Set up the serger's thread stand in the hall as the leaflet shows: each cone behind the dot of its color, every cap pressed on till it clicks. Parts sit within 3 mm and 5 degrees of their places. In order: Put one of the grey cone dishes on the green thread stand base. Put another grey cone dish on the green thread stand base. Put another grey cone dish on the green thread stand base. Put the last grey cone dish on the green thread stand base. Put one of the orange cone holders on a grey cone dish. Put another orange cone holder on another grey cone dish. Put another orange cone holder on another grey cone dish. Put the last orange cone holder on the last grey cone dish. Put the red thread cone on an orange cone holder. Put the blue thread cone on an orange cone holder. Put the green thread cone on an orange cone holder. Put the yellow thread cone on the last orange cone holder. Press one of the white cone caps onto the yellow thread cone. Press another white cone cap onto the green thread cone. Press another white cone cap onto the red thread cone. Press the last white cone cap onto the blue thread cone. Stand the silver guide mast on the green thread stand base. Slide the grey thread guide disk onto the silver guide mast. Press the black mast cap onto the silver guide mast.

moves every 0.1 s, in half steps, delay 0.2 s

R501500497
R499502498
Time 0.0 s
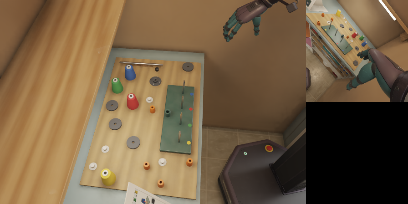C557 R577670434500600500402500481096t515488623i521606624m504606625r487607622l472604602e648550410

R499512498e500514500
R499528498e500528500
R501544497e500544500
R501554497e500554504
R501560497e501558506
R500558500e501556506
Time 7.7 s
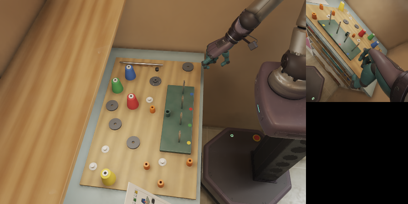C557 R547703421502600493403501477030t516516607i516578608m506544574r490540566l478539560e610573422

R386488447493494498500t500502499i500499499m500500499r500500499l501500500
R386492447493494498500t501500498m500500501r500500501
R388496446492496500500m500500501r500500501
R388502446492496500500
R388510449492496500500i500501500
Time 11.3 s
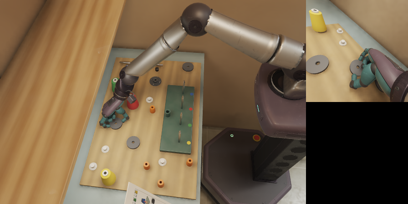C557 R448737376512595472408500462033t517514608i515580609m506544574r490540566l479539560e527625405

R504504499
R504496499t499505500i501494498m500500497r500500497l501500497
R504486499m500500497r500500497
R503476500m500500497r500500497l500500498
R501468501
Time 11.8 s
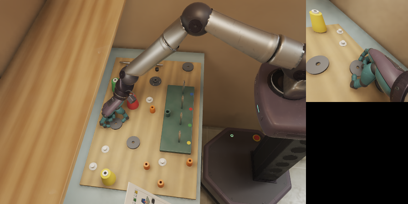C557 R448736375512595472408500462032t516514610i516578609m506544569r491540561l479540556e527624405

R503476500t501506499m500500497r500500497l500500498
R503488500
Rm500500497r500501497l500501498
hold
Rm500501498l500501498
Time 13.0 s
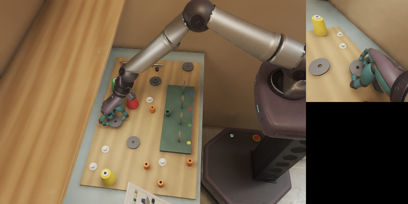C557 R448732376512595471408500462032t517514610i516578609m506545563r490543556l478542551e529621405

R522486509t501506499
R544470522
R571452536t501507499
R587442542
R597438547
R601438548
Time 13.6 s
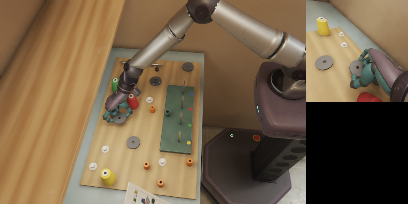C557 R456726380511595472407500462032t517514610i516578609m506545563r490543556l478542551e536611412

R603442550e575426534
R603446550
R605450550
R605452550
R607454551t498505499
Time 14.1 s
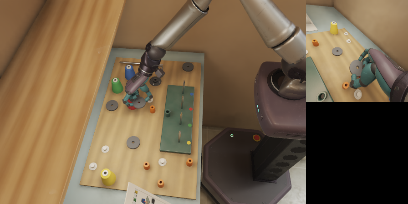C557 R479713390511595472407499462032t517514610i516578609m506545563r490543556l478542551e553594421

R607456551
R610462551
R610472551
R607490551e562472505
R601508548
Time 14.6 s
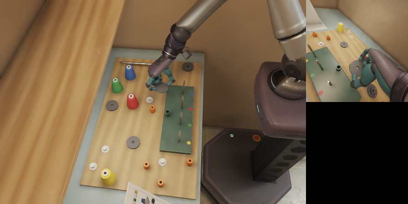C557 R503704402511595472407499462031t516515609i516578608m506545563r490543556l478542551e573582424

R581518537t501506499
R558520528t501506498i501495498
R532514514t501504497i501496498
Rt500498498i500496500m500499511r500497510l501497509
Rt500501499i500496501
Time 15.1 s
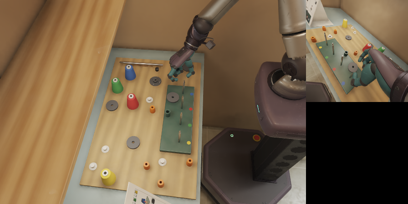C557 R522706411511595471407500462021t516522607i517572606m506545563r490543556l478542551e581581427

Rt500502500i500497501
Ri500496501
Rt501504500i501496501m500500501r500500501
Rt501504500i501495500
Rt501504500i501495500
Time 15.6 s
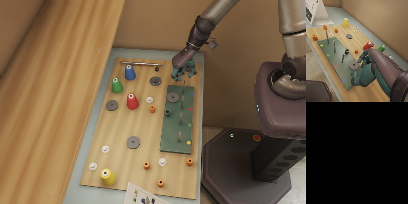C557 R522706411512595471408500462016t516523606i517567608m506544574r490540566l479539560e581581427

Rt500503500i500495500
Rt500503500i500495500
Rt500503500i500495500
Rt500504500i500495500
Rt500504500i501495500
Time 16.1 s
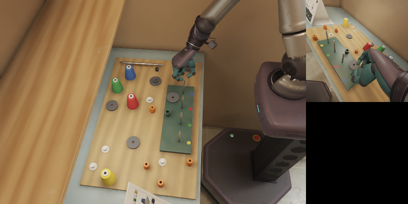C557 R522706411512595471408500462007t517529607i518559608m506543574r490540566l479539560e581581427

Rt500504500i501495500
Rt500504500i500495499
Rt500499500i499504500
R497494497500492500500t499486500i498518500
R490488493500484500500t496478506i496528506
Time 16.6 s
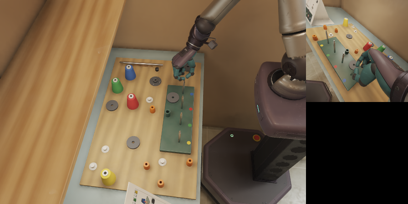C557 R522706411512595471408500462000t517535607i519552608m506543574r490540566l479539560e581581427

R481480491500474500500t497483507
R475478488500466500500t497489505i498513504
R472482485500462500500
R471492483500460500500t500497501
R471504483500460500500
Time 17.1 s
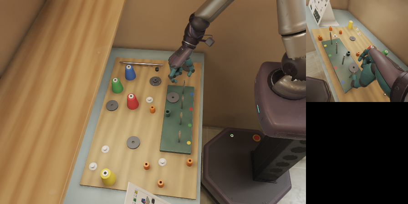C557 R518703410517595474415500447035t514513614i515582614m506544574r490540566l479539560e576582425

R472518485500462500500t502499500
R477538486500466500500
R482558489500474500500
R490578493500482500500
R496592496
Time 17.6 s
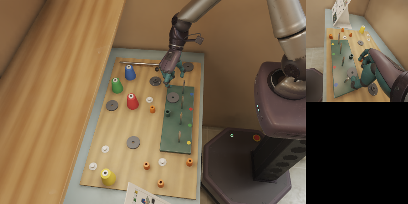C557 R512707406524595480435500424038t515510614i515583614m506544574r490540566l479539560e565590427

R500584497
R501566499
R501538499e483528511
Re490512501
hold
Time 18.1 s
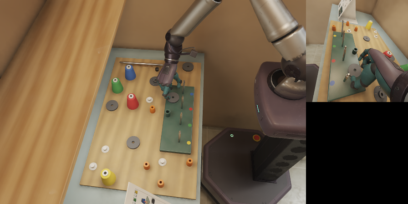C557 R511725406525595481439500421038t515510614i515583614m506544574r490540566l479539560e558602434

hold
hold
R501516499
R501532499500498503500
R501544499
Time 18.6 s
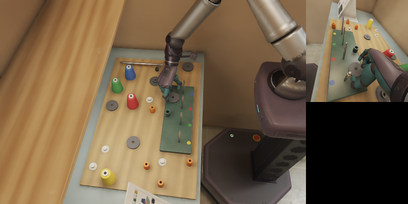C557 R511726406525595481439500421038t515510614i515583614m506544574r490540566l479539560e557603433

R501540499
R501526499
Rt499504496i501495493
Rt499506494
Rt498506495i501495495
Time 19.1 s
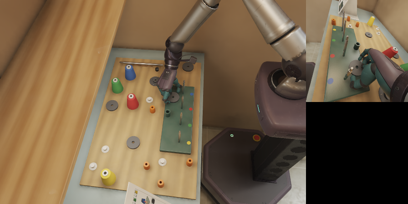C557 R511732406524595482440500420036t518511612i515581612m506544574r490540566l479539560e555607435

Rt497501502i500498502l500500499
Rt497502504i500496503m500500497r500500497l500500498
Rt498503503i500495502l501500497
R504506499t498504502m500500497r500500497
R504498499t498505501m500500497r500500497l501501497
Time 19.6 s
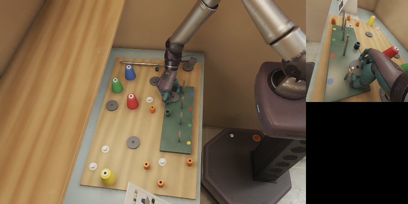C557 R511733406524595482440500420033t517513609i515579610m506544572r490540563l479539558e555608436

R504488499m500500497r500500497
R503478497
R503472497t500505500i501494499m500500497r500500497l500500498
R501478499
R503488500m500500497r500501497l500500498
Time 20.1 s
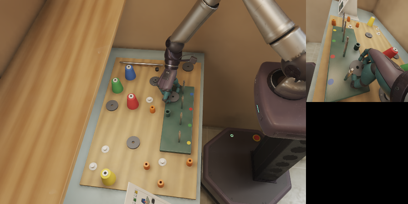C557 R511730405524595481440500420033t516514611i515580611m506544568r490540560l479540555e556605435

hold
Rt501505499m500501497l500501498
hold
R501496499t501506499r499501499
R501474499l500501499
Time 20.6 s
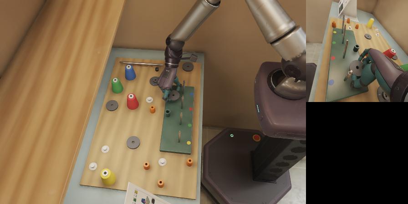C557 R511728406524595481440499420033t516514611i515579611m506545563r490541557l479541552e557604435

R501448499r500501499
R500418500r500502499
R503402500500502500500
R510404505500504500500e537430461
R521420508499508499500
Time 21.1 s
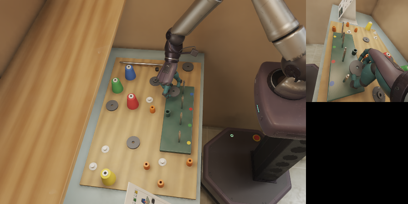C557 R511714406523595481439499421033t517514611i515579611m506545563r490543556l478542551e562595430

R537448517499516499500
R553474525499522499500
R554498526500522500500
R544510522500518500500
R526512511500512500500
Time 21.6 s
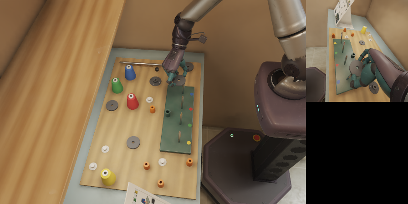C557 R519705410521595478430499429033t517514611i515579611m506545563r490543556l478542551e572585427

R513506505
hold
hold
Rt502506499i500494498
R501500499
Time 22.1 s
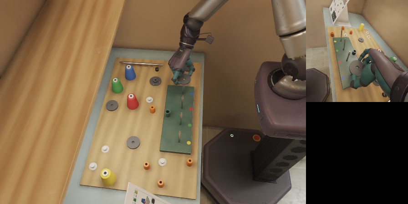C557 R522707411520595477426499432033t517514611i515579611m506545563r490543556l478542551e574585428

R501508499
R501516499
R501522499t497505499
R501524499
R501526499
